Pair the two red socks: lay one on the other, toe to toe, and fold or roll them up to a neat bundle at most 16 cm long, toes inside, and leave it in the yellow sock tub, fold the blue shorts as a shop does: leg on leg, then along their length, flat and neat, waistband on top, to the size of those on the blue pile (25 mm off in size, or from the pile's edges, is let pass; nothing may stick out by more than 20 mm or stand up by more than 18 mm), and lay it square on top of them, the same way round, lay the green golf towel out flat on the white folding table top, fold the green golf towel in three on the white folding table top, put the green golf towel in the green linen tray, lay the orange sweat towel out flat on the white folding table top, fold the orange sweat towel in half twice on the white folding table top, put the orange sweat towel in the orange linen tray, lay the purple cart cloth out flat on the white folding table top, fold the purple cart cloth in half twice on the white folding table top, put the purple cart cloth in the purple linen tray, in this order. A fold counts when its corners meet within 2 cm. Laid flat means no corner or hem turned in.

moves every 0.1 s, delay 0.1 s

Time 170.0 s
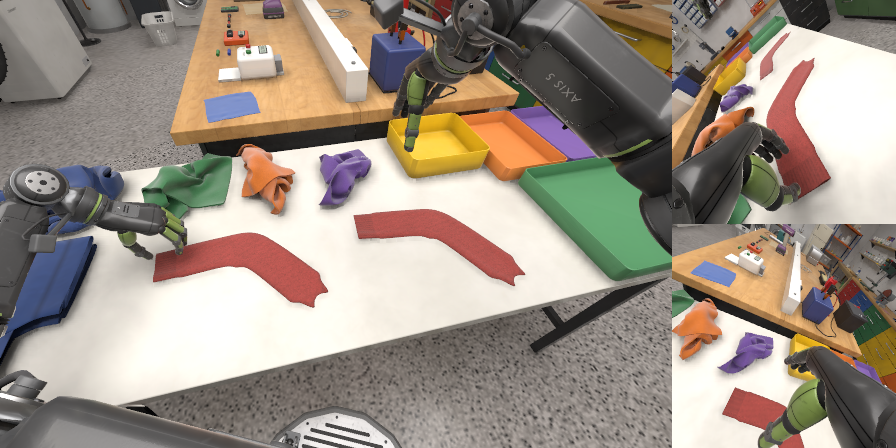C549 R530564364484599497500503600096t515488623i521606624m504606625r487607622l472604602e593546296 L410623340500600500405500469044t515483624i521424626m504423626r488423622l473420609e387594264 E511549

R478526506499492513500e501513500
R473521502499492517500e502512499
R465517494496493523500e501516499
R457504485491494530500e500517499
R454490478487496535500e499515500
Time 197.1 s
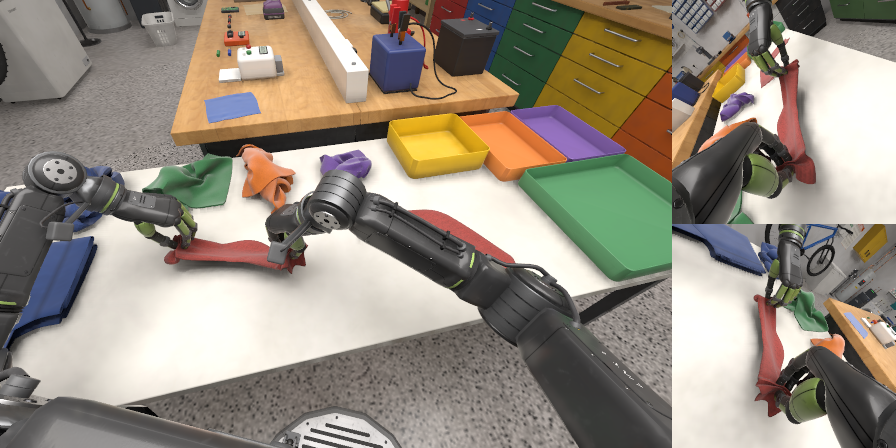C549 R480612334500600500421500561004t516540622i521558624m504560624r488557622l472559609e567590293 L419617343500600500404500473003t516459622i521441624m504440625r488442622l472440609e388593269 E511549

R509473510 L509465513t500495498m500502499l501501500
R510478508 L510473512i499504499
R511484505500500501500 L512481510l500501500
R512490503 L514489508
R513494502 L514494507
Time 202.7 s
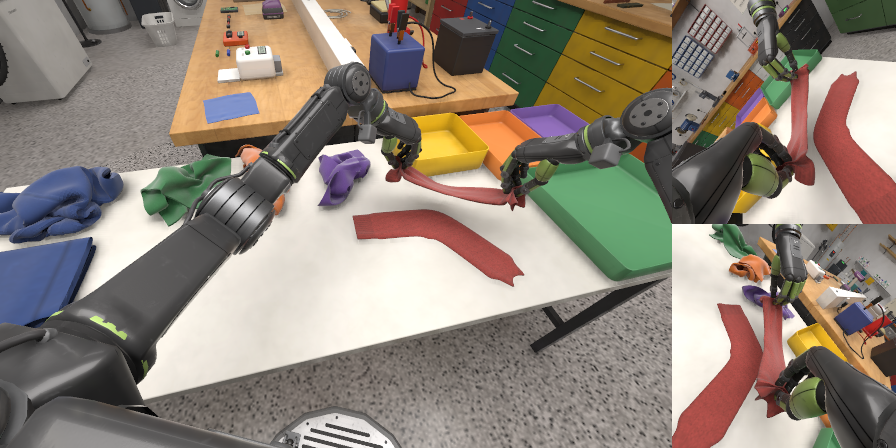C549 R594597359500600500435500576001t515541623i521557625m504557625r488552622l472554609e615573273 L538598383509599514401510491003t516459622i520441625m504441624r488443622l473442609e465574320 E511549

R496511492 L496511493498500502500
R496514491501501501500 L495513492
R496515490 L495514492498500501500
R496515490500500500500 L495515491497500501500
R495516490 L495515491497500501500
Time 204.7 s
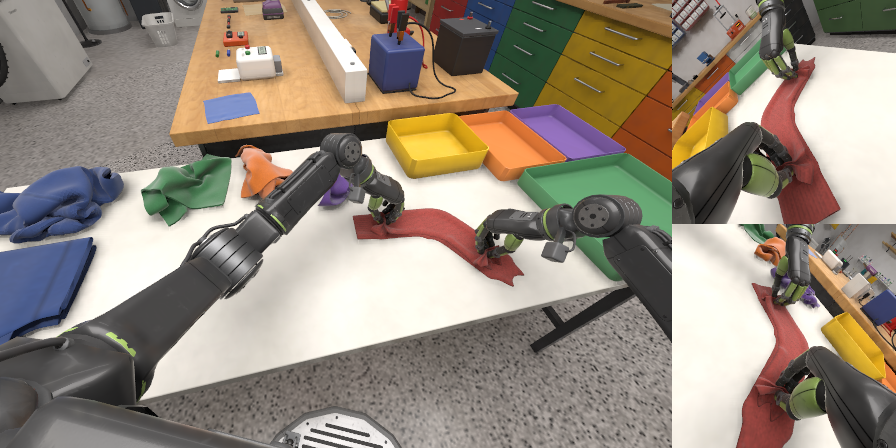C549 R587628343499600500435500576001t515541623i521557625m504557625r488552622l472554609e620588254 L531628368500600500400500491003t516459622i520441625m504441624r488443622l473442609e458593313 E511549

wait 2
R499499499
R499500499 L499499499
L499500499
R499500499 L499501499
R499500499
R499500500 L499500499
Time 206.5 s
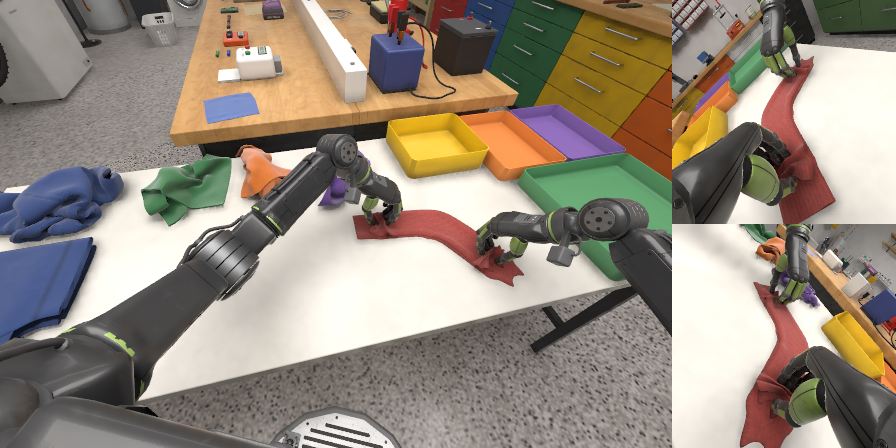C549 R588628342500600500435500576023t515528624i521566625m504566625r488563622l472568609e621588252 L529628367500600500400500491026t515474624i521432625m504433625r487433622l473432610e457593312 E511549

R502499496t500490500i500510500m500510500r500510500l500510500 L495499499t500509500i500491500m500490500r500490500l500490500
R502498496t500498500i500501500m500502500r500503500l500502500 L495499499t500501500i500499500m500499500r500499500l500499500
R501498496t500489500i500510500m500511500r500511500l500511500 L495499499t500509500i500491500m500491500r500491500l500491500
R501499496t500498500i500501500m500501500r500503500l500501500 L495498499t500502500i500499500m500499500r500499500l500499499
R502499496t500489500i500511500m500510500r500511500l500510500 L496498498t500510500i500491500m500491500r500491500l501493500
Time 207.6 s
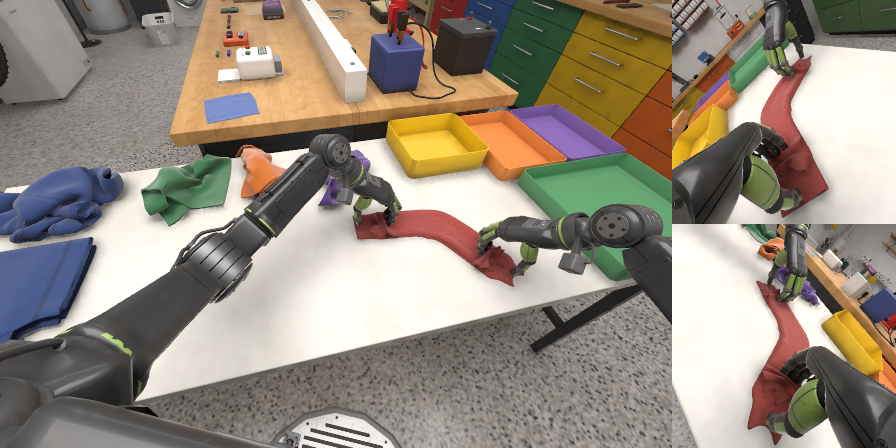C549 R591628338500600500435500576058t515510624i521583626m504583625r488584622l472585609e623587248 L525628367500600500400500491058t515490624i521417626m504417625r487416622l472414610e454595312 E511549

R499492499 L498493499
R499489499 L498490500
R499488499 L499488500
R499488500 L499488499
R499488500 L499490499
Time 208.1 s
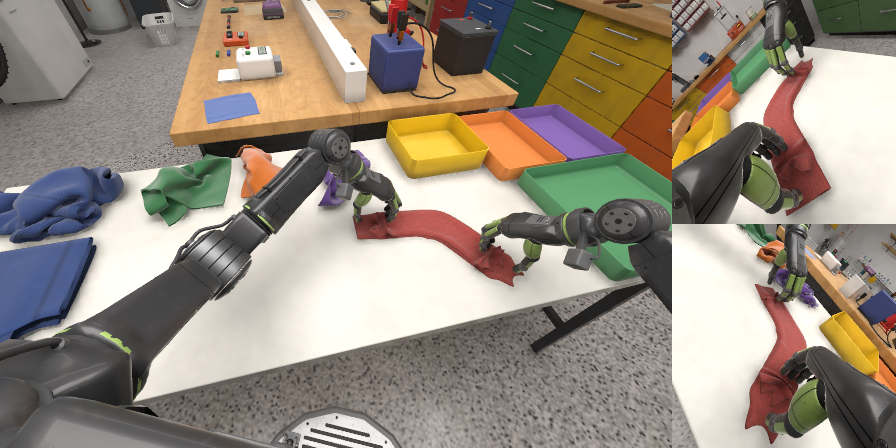C549 R591625338500600500435500576058t515510624i521583626m504583625r488584622l472585609e623586249 L525625367500600500400500491058t515490624i521417626m504417625r487416622l472414610e454593313 E511549

R499491499 L499492500
R499494499 L499494500
hold
hold
L499499499
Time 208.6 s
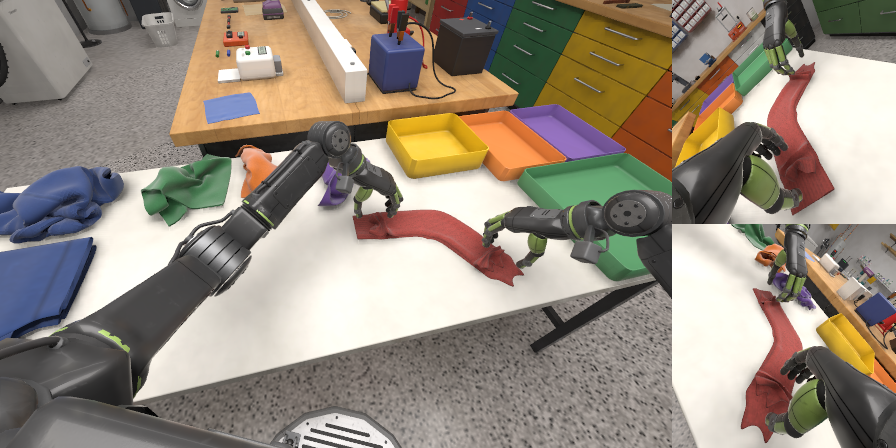C549 R591621338500600500435500576058t515510624i521583626m504583625r488584622l472585609e624584249 L525621367500600500400500491058t515490624i521417626m504417625r487416622l472414610e454592313 E511549

hold
R498498500t500505500i500496500m500496500r500495500l501496500 L500499499t500495500i500504500m500505500r500505500l500503500
R496499502i500498500m500499500 L504499499t500494500i500502500m500501500l500505500
R494499505t500505500i500496500m500496500 L508499500t500494500i500504500m500504500l500503499
R491500508t500505500i500495500m500495500r500495500l500496500 L512500501t500495500i500505500m500505500r500505500l500509499
R490501509500501500500t500510500i500489500m500489500r500495500l500491500 L515500501t500491500i500511500m500511500r500506500l500508500
R491503508t500503500i500498500m500499500l500495500 L512502501t500497500i500502500m500501500l500504500
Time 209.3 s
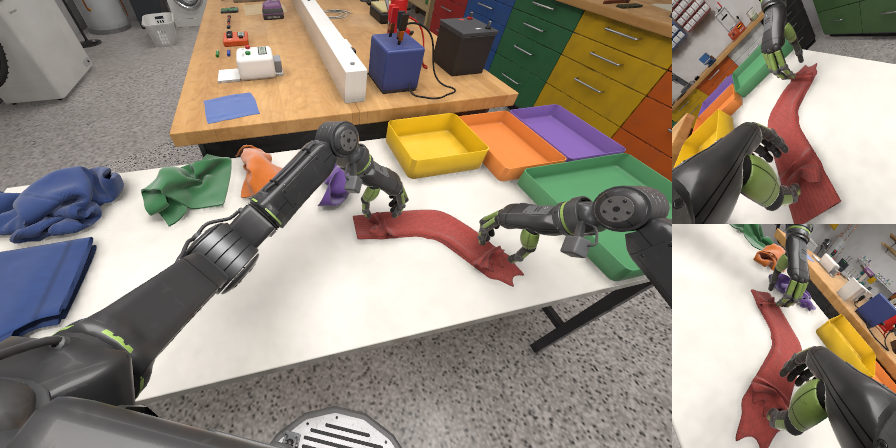C549 R588621341499600500435500576046t515516624i521577626m504578625r488577622l473580609e622585252 L530622368500600500400500491045t515483624i521423626m504422625r487423622l472422609e457591314 E511549

R494504506t500508499i500496499m500499499r500495500l500495500 L508504500t501492499i500504499m500501499r500505500l500503500
R496508503t500503500i500496500m500495500r500495500l500496500 L504507500500499500500t500496500i500504500m500505500r500505500l500503500
R497510501m500495500r500495500 L503509499i500505500m500505500
R498510500t500502500 L501509499i500504500m500504500
R499507499 L500507499t500498500i500501500r500505500l500505500
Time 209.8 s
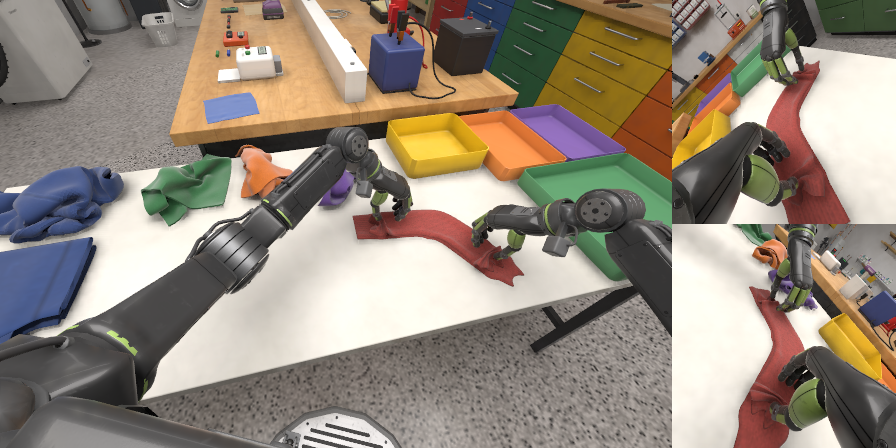C549 R586626344499600500436500577031t515524624i521569626m504570625r488569622l473571610e619588255 L534626368500600500400500490030t515475624i521431625m504430625r487431622l472428609e461591313 E511549

R499504499t500506499i500497499m500498500 Lt500493498i500503499m500502499
Rt500501500i500498500m500499500 Lt500500499i500501500m500502500r500500499l501500500
Rt500505499i500496499m500498499 Lt500502500
Rt500498500i500501500m500499500 Li500499501r500497500l500497500
Li500499500
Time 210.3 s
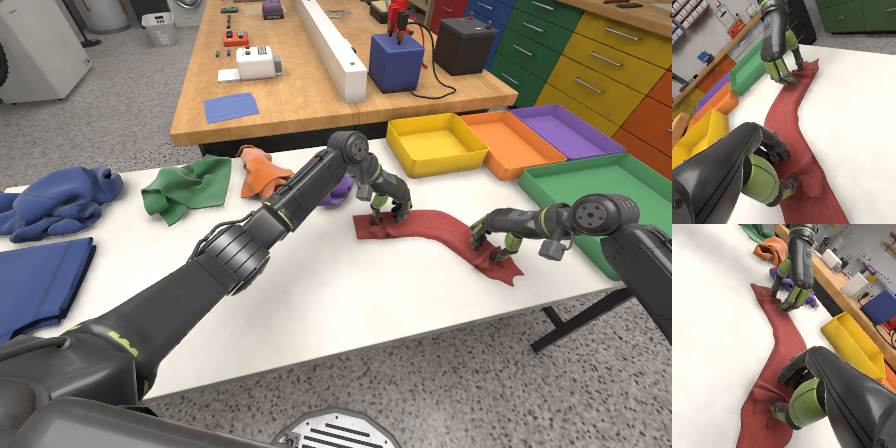C549 R586628344499600500436500577024t515528624i521566625m504569625r488569622l473571610e619588254 L534627368500600500400500490027t515474624i521432625m504432625r487432621l473430609e461591313 E511549

Rt500497501 L498500499
R499500499
L499501499
R499501499
L499501499
R499501500 L499501500
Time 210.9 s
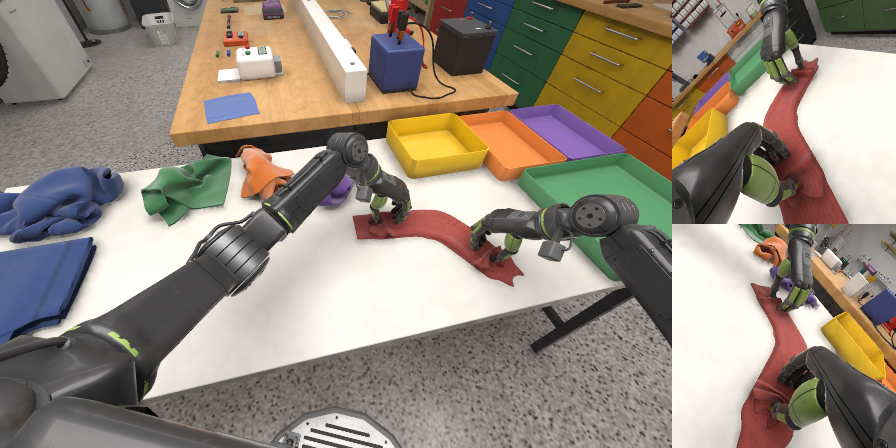C549 R586628344499600500436500577028t515525624i521568625m504568625r488569622l473571610e619589254 L534628368500600500400500490028t515475624i521431625m504432625r487431622l472429609e461591313 E511549

L499501499
R499501499 L499500499
L499501499
R499500499
L499500499
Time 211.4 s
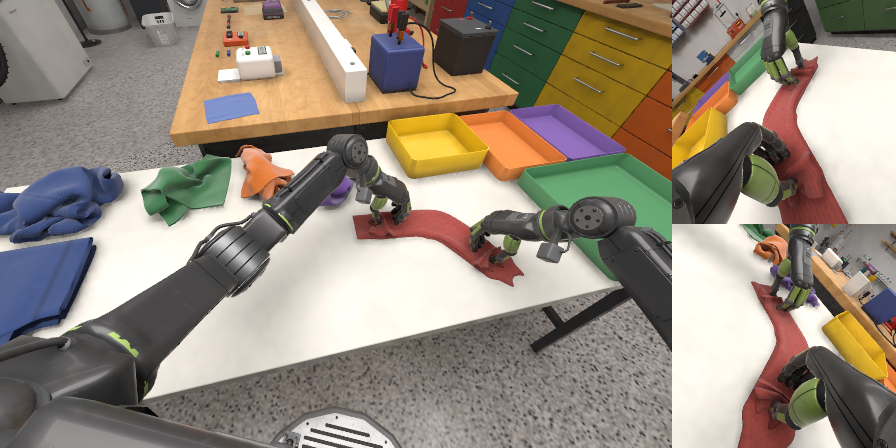C549 R586629344499600500436500577028t515526624i521568625m504568625r488569622l473571610e619589254 L534629368500600500400500490028t515475624i521431625m504432625r487431622l472429609e461592313 E511549

hold
hold
Rt500497500i500503500m500503500r500503500l500503500 Lt500503500i500497500m500496500r500496500l500496500
R499500498 L498500499t500504500
R500501497t500495500i500505500m500504500r500504500l500504500 L496500499t500506500i500495500m500495500r500495500l500495500
R501501497t500496500i500504500m500504500r500504500l500504500 L495500499t500507500i500496500m500496500r500496500l500496500
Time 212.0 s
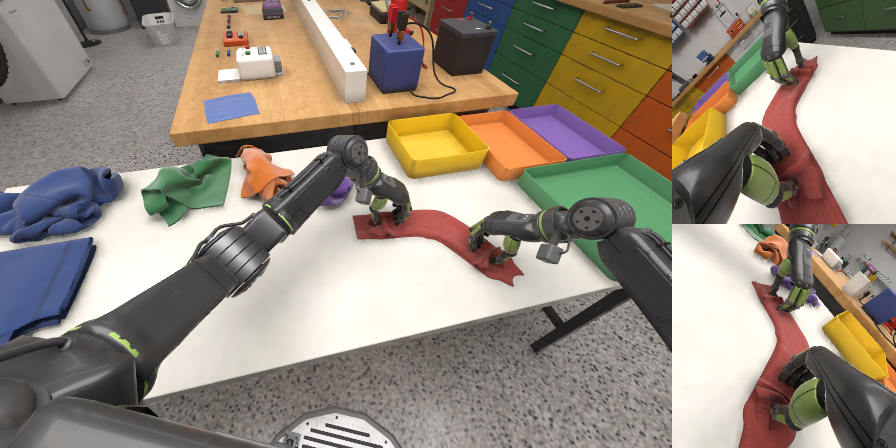C549 R586630344499600500436500577032t515523624i521570625m504571625r488571622l473573610e619589254 L534629368500600500400500490033t515477624i521429625m504429625r487428622l472426609e461592313 E511549

R501501497t500495500i500505500m500505500r500504500l500504500 L495500499t500509500i500495500m500495500r500496500l500496500
R502501496t500493500i500507500m500507500r500504500l500505500 L496501499t500509500i500496500m500496500r500496500l500496500
R502500496t500492500i501507501m501507501r500504500 L496501499t500509500i500495500m500495500r500495500l500496500
R502500497t500490500i501509501m501508501r500505500l500505500 L496500499t500508500i500495500m500495500r500496500l500496500
R501501497t500491499i501508500m501508500r500505500l500504500 L496500499t500508500i500494500m500494500r500495500l500495500
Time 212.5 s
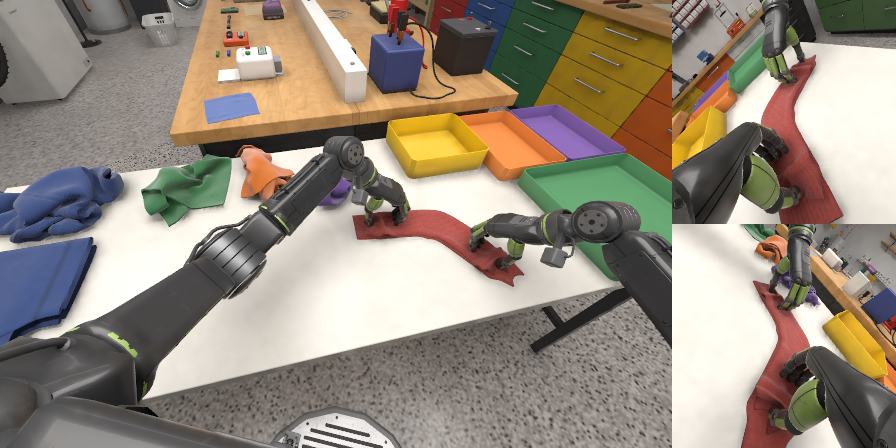C549 R588630342499600500436499577047t515516624i521578625m504578625r488577622l472580610e620589253 L532630368500600500400500490050t515488624i521422625m504422625r487421622l472420609e460593313 E511549

R501501497t500490500i500509500m500509500r500505500l500505500 L496500499t500507500i500493500m500493500r500496500l501496500
R501501496t500491500i500509500m500509500r500505500l500505500 L496500499t500507500i500491500m500492500r500494500l501495500
R501500497t501492500i500509499m500509500r500505500 L496500499t500506500i500492500m500492500l501498500
R501501497t501492500i500510499m500510500r500506500l500506499 L496501499t500503500i500491500m500491500r500494500l500495499
R502501497i500508499l500504499 L496500499t500499501i500493500m500493501
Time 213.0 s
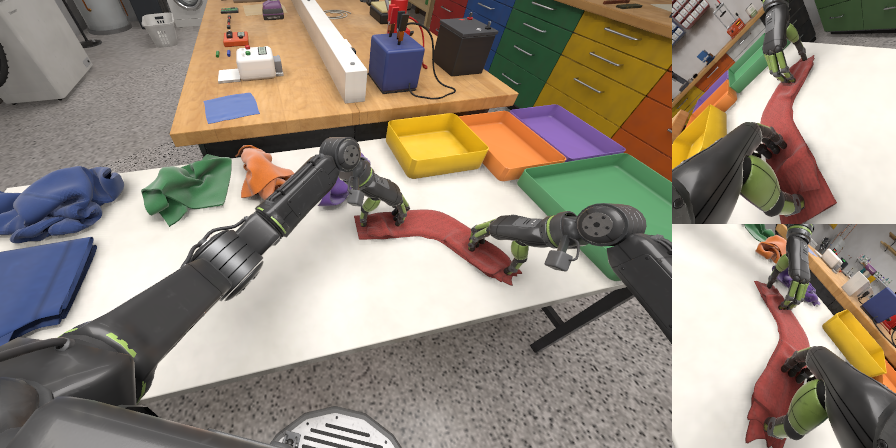C549 R589630341499600500436499577071t515503624i521589625m505589625r488585622l472587610e621589251 L530630368500600500400500490070t515498624i521412625m504412625r487414622l473413609e458593312 E511549

R502500496t500495500i500508499m499508500r500506500l500505498 L496500499t500500501i500492499m500491500r500495500l500494499
R501500496t499500500l500503499 L496501499m500494500l500496499
R501501497t499500500i500505500m499506500r500506500l500505498 L496501499t500504500i500493500m500492500r500495500l500496498
R501500497l500503499 L496500499i500495500l500497499
R502500497i499501500m500503500l500502499 L496500499
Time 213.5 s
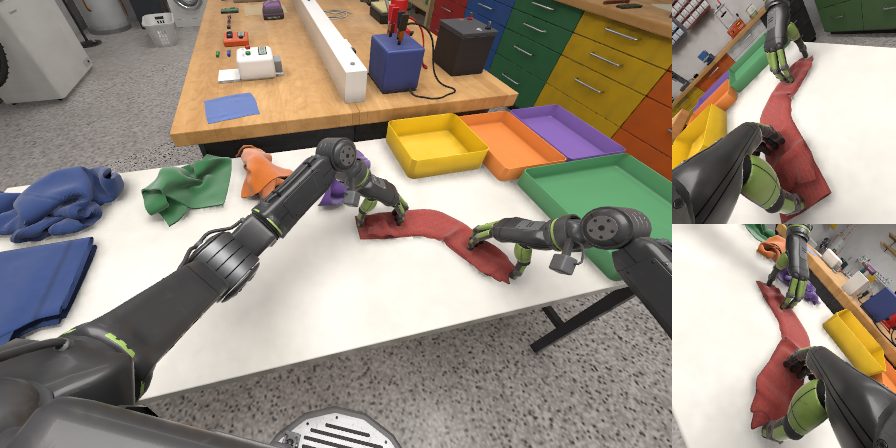C549 R590630340499600501436499577085t515499624i521600624m504598624r488594622l472594607e621588250 L529630368500600500400500490082t515499625i521401625m504403625r487407622l473407608e457594312 E511549

Rt500501500i499498500m500500501 L497501499i500501500m500498500
Ri500497501m500498501 Li500503501m499500501
Ri500496501m500497501 Li500505501m499502501
Ri500496501m500496500 Li500505501
Rt500501500i500495500m500495500r500499500l500501500 L498500500t500499499i500505500m500504500l500501500
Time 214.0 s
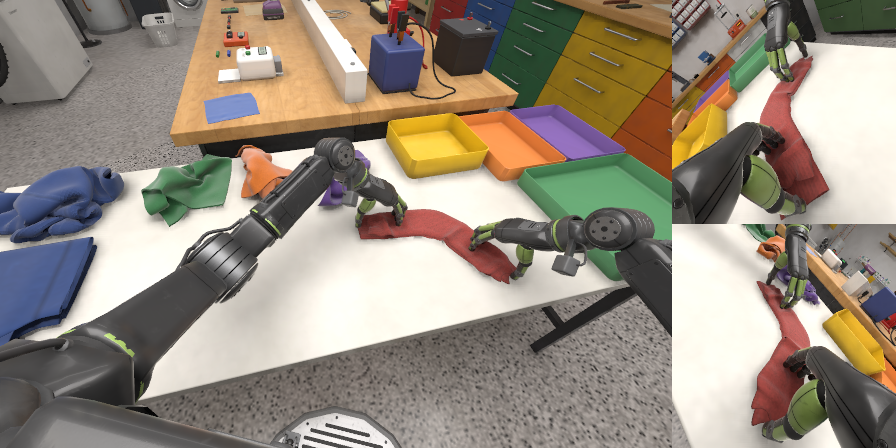C549 R590630339499600501436499577084t515499624i521598625m504599625r488595622l472594608e622588249 L528630368501600500400501490084t515501625i521403625m504401625r487406622l472404607e456594312 E511549

R499496498499500499500m500495500 L498496500t500499500m500504500
R499490498t500506501i500497501m500499501r500496500l500499501 L498491499t500497500i500505500m500505500r500503500l500502501
R499487498499499498500t500503500i500497500m500496500r500497500 L498485499i500503500m500505500
R498488498t500504500i500497500m500499500r500494500l500496502 L497480499t500497500i500501500m501500500r500505500l499501500
R498492498t500502500m500497500r500497500 L494477498t500492500i500503500m500501500r500504500l500502501
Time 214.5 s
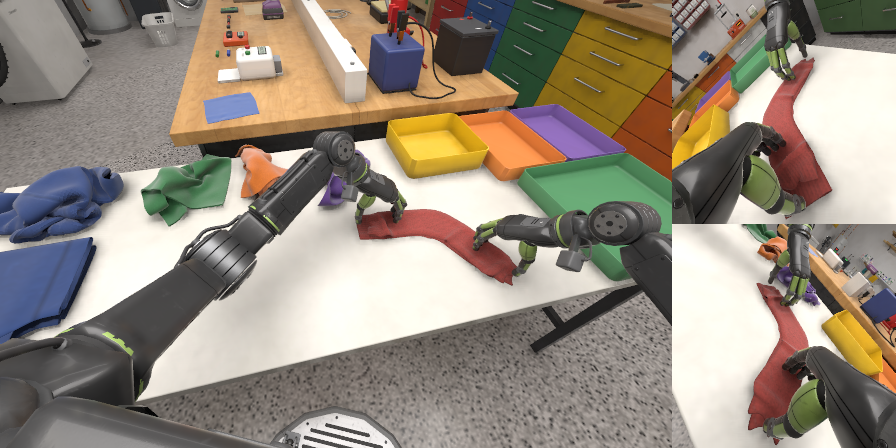C549 R590627339501600499435501576075t515504624i521592625m504594625r488592622l473592608e622587249 L527626367500600500400500490075t515498625i521409625m504407625r487408622l473407608e456593312 E511549

R498495498t500505500i500495500m500491500r500496500l500495501 L492476498t500496500i500505500m500505500r500504500l500504501
Rt500505500i500494500m500490500r500496500 L489477497t500496500m500505500r500504500l500504501
R499498498t500509500i500490500r500491500l500495500 L486479497t500497500i500505500m500509500r500504500l500506500
R499498498t500504500i500495500m500495500r500495500l500496500 L483480496i500505500m500505500r500505500l500505500
R498498498t500508500i500495500m500495500r500495500l500496500 L482480495t500497500i500505500m500505500r500505500l500504500
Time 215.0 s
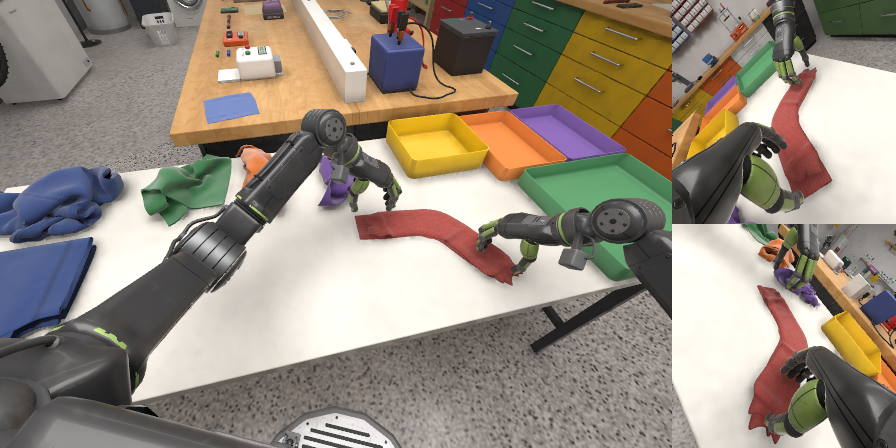C549 R590625338501600499435501576058t515511624i521583625m504584625r488583622l473585609e623586249 L522614366500600500400500490062t515492625i521415625m504414625r487415622l473415609e452591314 E511549

R498498498t500503500i500495500m500495500r500495500l500496500 L482483496t500497500i500505500m500505500r500505500l500504500
R498498498t500503500m500495500l500496500 L483486496t500496500i500505500m500505500r500505500l500504500
Rt500503500i500495500m500495500r500495500l500496500 L486489497i500504500m500505500r500504500
Rt500504500i500495500m500495500r500496500l500496500 L490493498t500496500i500503500m500504500
R499499499t500504500m500496500 L494496499t500496500
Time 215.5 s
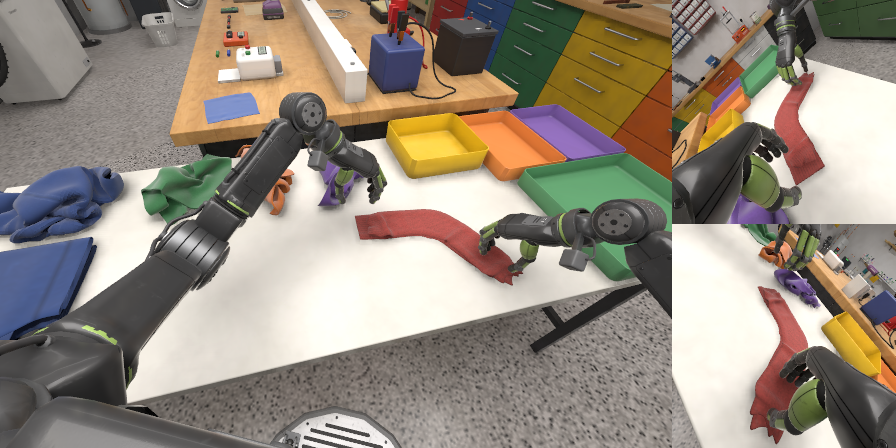C549 R590625337501600499435501576045t515516624i521576625m504577625r488576622l473579609e623586249 L514607365500600500400500490050t515487625i521422625m504421625r487422622l473420609e445590315 E511549

Rt500501500i500499500m500499500 Lt500496500i500503500
Rt500506499i500497500m500498500l500499500 L499499499t500498500i500501500
Rt500502500i500499500m500499500
R499499499t500506499i500497500m500498500 Li500499500
R499501499t500499500i501501500m500501500
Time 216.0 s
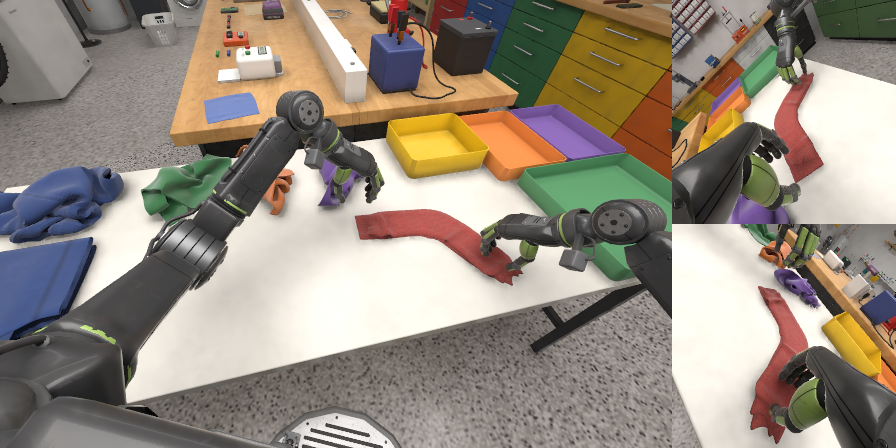C549 R590625337501600499435501576036t515522624i520572625m504573625r488574622l472576609e623586249 L513606365500600500400500490045t515483625i521424625m504423625r487422622l473420609e444590315 E511549

R499503499501500500500t500498500m500501500
R498504499m500501500
R498503499i500501500
R498503499500501501500
R499503499
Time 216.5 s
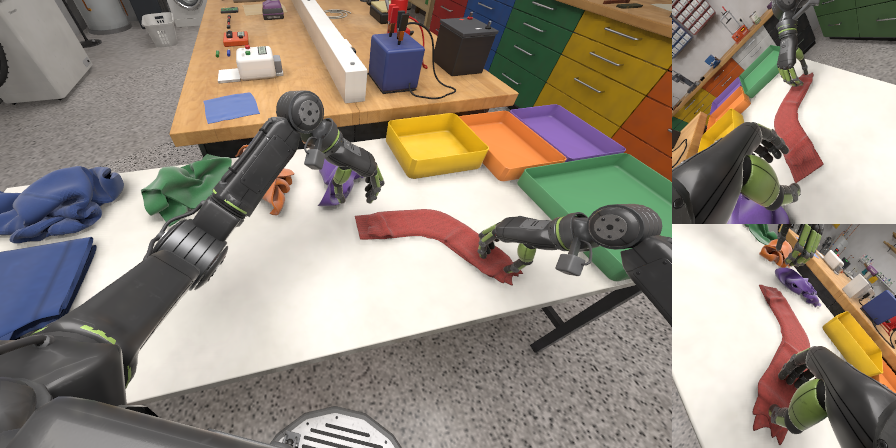C549 R589627337501600500435500576038t515520624i521573625m504574625r488574622l472576609e623587248 L513606365500600500400500490045t515483625i521424625m504423625r487422622l473420609e445590315 E511549

R499502499501500500500
hold
hold
hold
R499500500
R499501500
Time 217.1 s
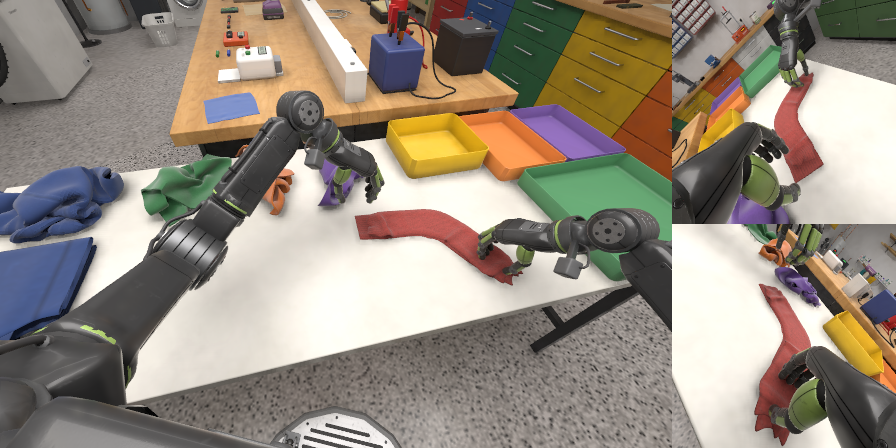C549 R589628337500600501436499577038t515520624i521573625m504574625r488574622l472576609e623587247 L513606365500600500400500490045t515483625i521424625m504423625r487422622l473420609e445590315 E511549

R499502499
R499502499
R499502499
R499502499
R499503499
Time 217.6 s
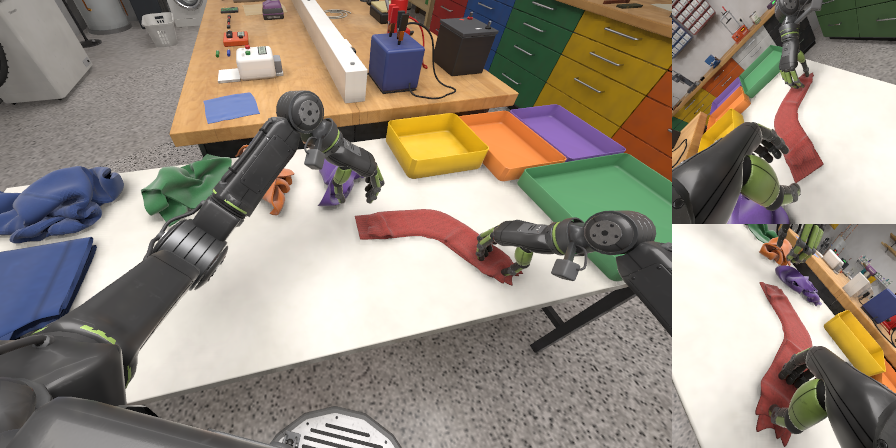C549 R589630337500600501436499577038t515520624i521573625m504574625r488574622l472576609e623588247 L513606365500600500400500490045t515483625i521424625m504423625r487422622l473420609e445590315 E511549

R499503499
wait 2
Rt500502500r500494500l500495500
R499503500t500507499i500497500m500499500
R498503500t501513498i500494499m500497500
R498502501t501514498i500493499m500497500l500498500
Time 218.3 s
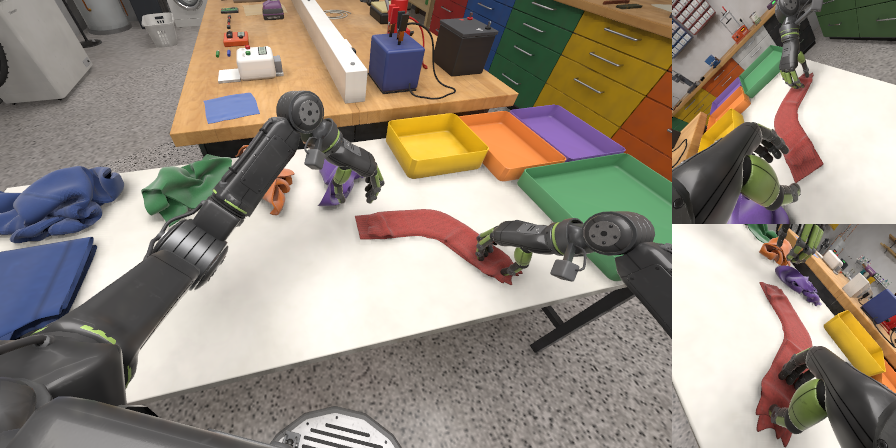C549 R589630338500600501436499576036t515521624i521572625m504573625r488570622l472572609e622588248 L513606365500600500400500490045t515483625i521424625m504423625r487422622l473420609e445590315 E511549

R498502501t501511498i500494499m500497500r500498500l500498500
R498502500t500507499i500494500m500497500r500497500l500496500
R498502500t500505499i500495500m500497500r500496500l500495500
Rt500504499i500495499m500497500r500496500
R499503500t500504499i500495499m500496500r500496500l500496500
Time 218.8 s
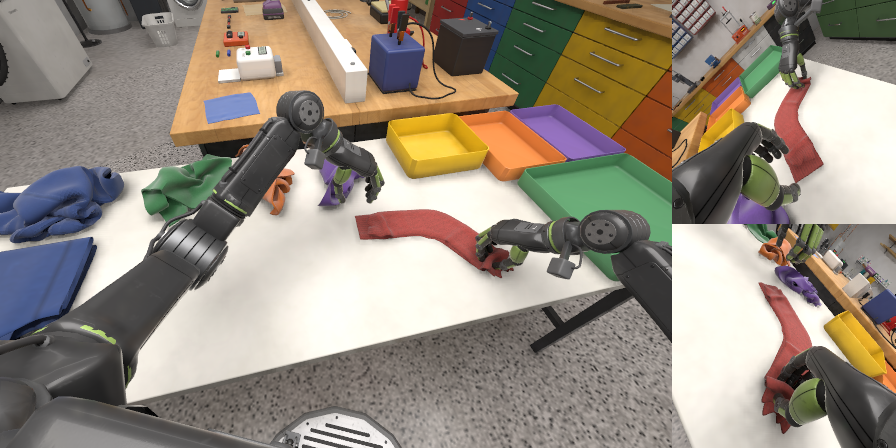C549 R588630339500600501436499577014t516536622i521564624m504567624r488566622l472568609e622589248 L513606365500600500400500490045t515483625i521424625m504423625r487422622l473420609e445590315 E511549

R498503500
R498502500t500503500r500498500
R498503500t500503499i500497499m500498500r500498500l500498500
R498503500t500504499r500498500l500498500
R498502500i500497500r500498500
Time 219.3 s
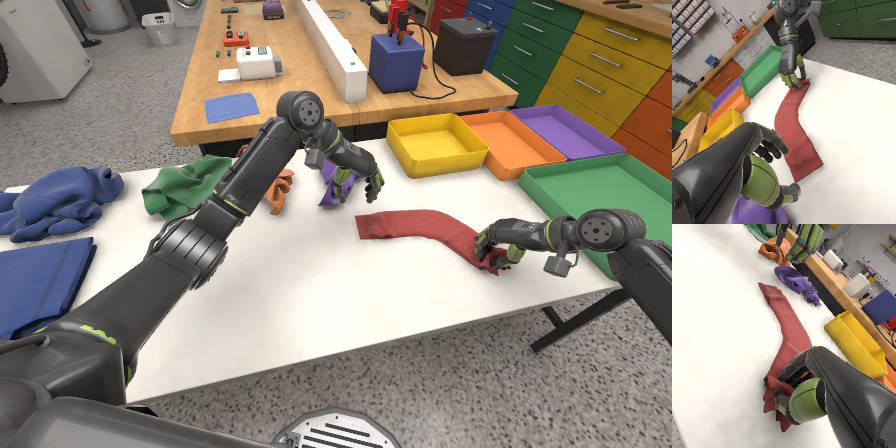C549 R588631340500600501436499577007t516539621i521560623m504562624r488561622l472564609e621589249 L513606365500600500400500490045t515483625i521424625m504423625r487422622l473420609e445590315 E511549

R498502500
Rl500499500
Rt500505499i500498500m500499501r500499500
Rl500498500
Ri500498500r500499500
Rt500506498i500497499m500498500r500498500
Rl501499500
R499498499
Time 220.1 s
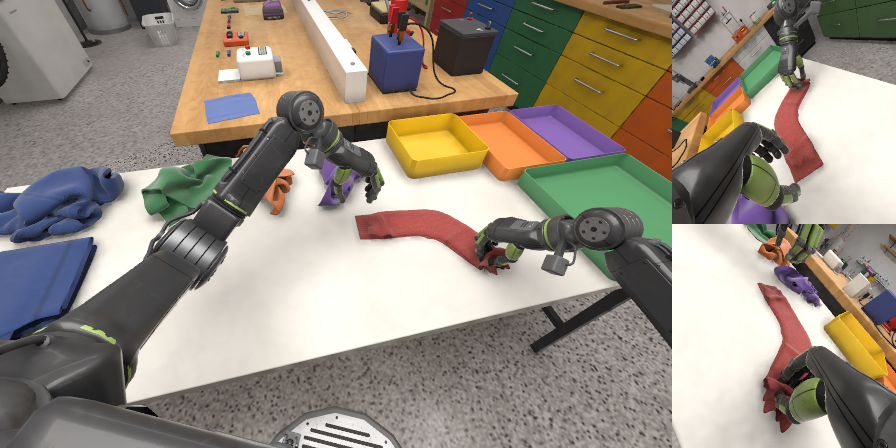C549 R587631340500600501436499577005t516539622i521558624m504560624r488558622l472560609e621589250 L513606365500600500400500490045t515483625i521424625m504423625r487422622l473420609e445590315 E511549

R499497499499500500500
R499496499499500500500t500506498l500499500
R499491500499500500500i499496499
R497487502498500499500
R495485504497500497500t500506498r500499500
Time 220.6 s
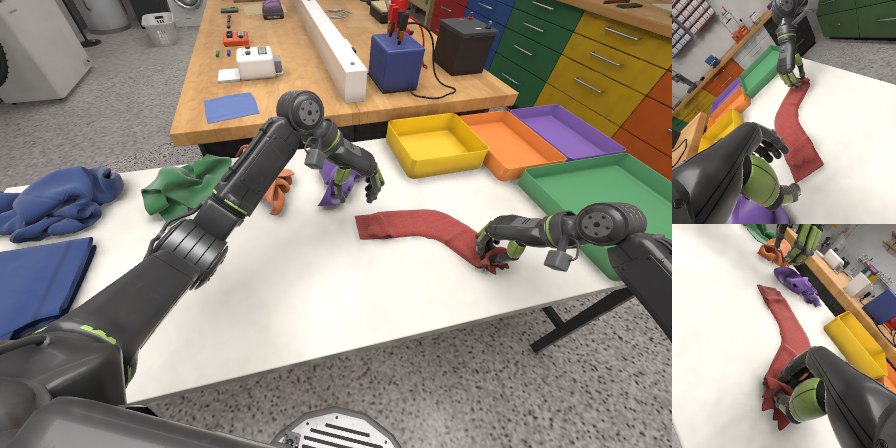C549 R587628340500600499436500577004t516540622i521559624m504560624r488557622l473559609e621588251 L513606365500600500400500490045t515483625i521424625m504423625r487422622l473420609e445590315 E511549

R494486506496500496500i500495499m500498500
R492487507494500495500
R492487508494500495500l500499500
R491488509494500495500t501507498i500495498r500499500
R491489508494500495500m500498499
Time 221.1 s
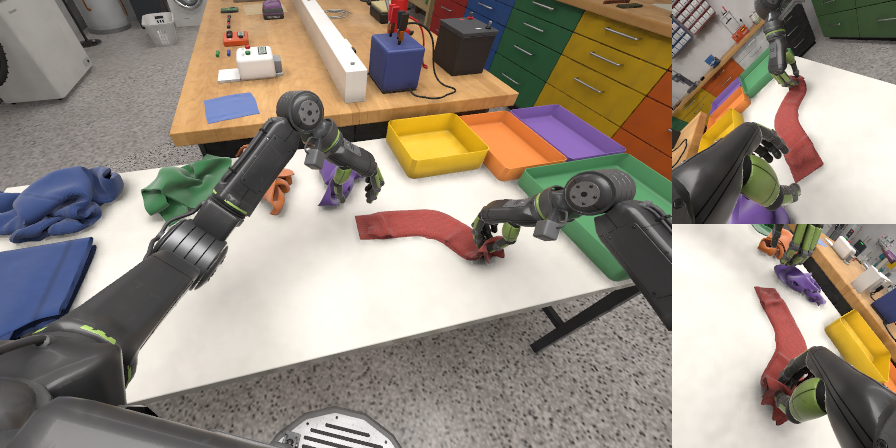C549 R584621344509599488436514576004t516540622i521558625m504559625r488556622l472558609e617585263 L513606365500600500400500490045t515483625i521424625m504423625r487422622l473420609e445590315 E511549

R491490508495500495500i500494498
R492492509496500496500
R491493508497499497500
R493494507497500497500l500499500
R495496505
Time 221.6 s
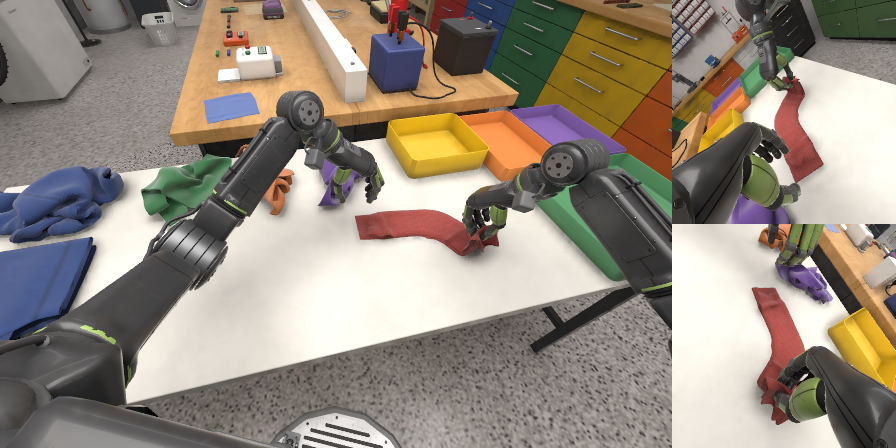C549 R580617348515597481437524574003t516540622i521558624m504559624r488555622l472558609e613582271 L513606365500600500400500490045t515483625i521424625m504423625r487422622l473420609e445590315 E511549

R496497502499500499500
hold
hold
hold
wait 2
R497499502499500499500
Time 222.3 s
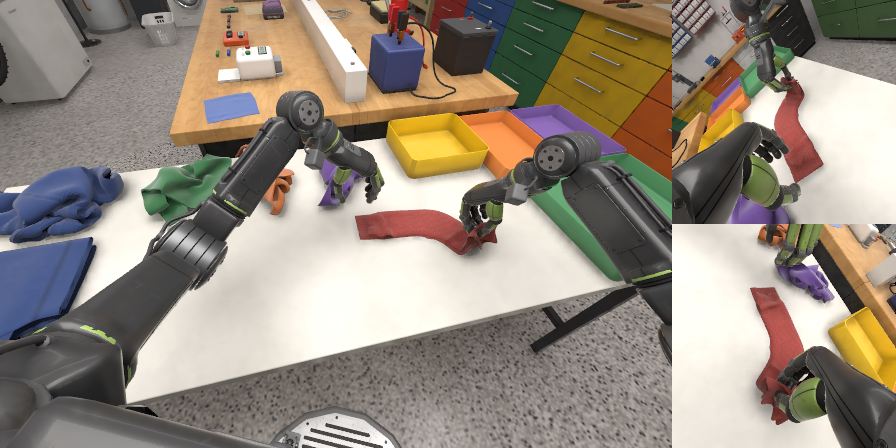C549 R579617349517596480438526574003t516540622i521558624m504559624r488555622l472557609e611581274 L513606365500600500400500490045t515483625i521424625m504423625r487422622l473420609e445590315 E511549

R494499505497500497500
R491500508496500496500
R490501511495500495500
R490501511494499494500
R489502511494499494500
